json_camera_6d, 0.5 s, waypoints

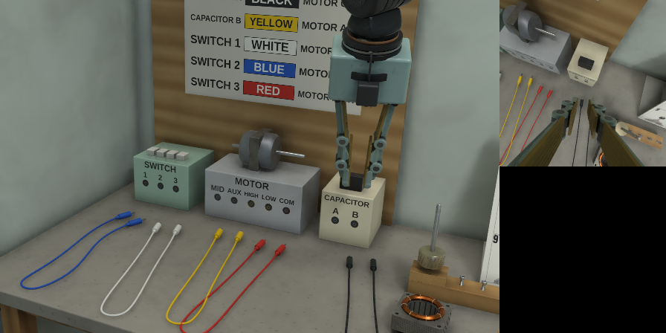R 191 9 1027, 3 80 60, 98 8 -15, 24. Camera 545, 3 -94 -34
{"arm": {"position": [0.191, 0.009, 1.027], "rotation": [0.173, -0.594, 0.786, 0.985, 0.084, -0.154], "gripper": 0.024}}

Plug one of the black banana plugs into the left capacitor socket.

{"arm": {"position": [0.189, 0.138, 1.076], "rotation": [0.173, -0.594, 0.785, 0.985, 0.084, -0.154], "gripper": 0.024}}
